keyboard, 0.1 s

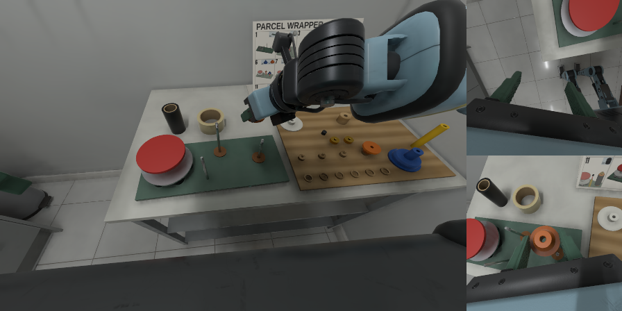R 56 255 313, -29 78 56, 89 0 46, 50. L -343 197 105, 3 99 10, 95 0 -31, 80. Base. Head -5 54. Camera 438, 0 81 58, 100 0 0

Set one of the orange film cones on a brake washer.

R> a18 r1 w1 q2 x8
